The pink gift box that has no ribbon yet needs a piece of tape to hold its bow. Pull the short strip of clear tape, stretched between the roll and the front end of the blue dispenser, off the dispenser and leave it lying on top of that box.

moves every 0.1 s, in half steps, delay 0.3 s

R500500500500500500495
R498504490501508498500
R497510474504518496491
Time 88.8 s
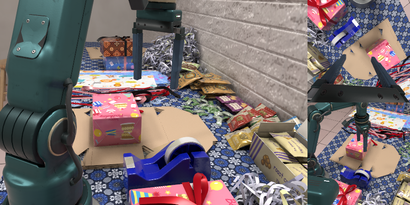C524 R499543380500600500415500553080

R494518454506532492500
R492526436508546488491
R490532426509554487500
R492536422510558485491
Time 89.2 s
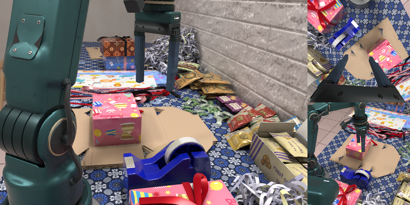C524 R499544377502600501419501558066

R492540422510560485500
R494546423510560485496
R496546436508552488500
R501542453507542490500
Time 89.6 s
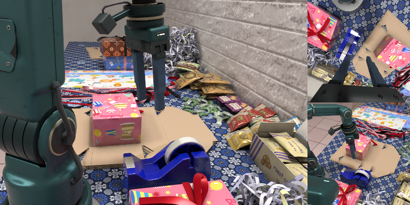C524 R497551362514599506447502585048

R504530475504528496500
hold
R502506496
hold
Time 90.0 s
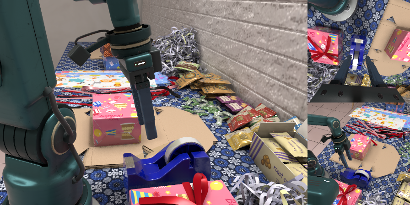C524 R497558353522597506471500596044

R498500499498500499500
hold
R500500500
R500500500500500500496
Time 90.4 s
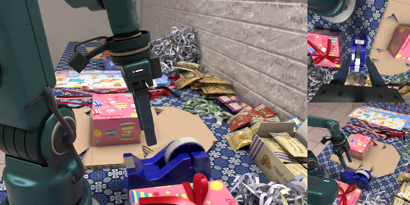C524 R498559352522597506475500597044

R506514501
R514536503500500500491
R519550503
R516546504500502500494
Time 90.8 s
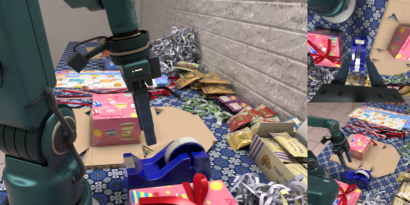C524 R498560352522597505475500597040

R512532504
R507520504
R504510502
hold
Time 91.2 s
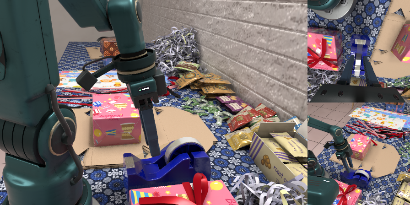C524 R500567353522597505475501597027

hold
R500500500500498500487
hold
hold
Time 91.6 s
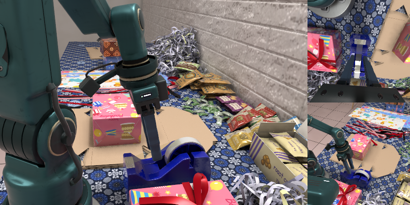C524 R501569353522597505476501597027

hold
hold
R500500500500500500495
hold
hold
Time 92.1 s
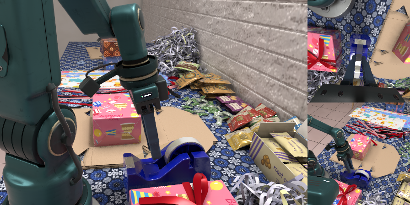C524 R501569353522597505475501597018

R496494498
R495484497
R492468498
R492454498
R494450499
R496456498
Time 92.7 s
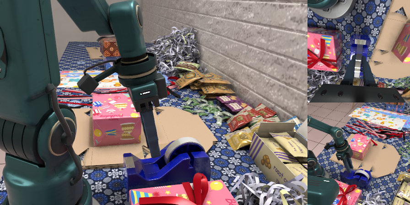C524 R500566353522597505475501597018

R498472499
hold
hold
hold
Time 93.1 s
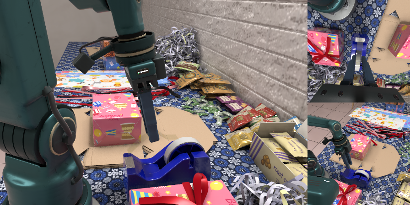C524 R499558353522597505475500597018

R491496518501488498500
R482492540503472499500
R470486565503452499500
R459484582505440498500
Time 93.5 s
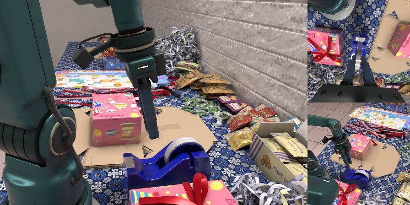C524 R499558353522597505475501597018

R453482590505432498500
R451482594505430498500
R450484596505428498500
R450488596505430498500
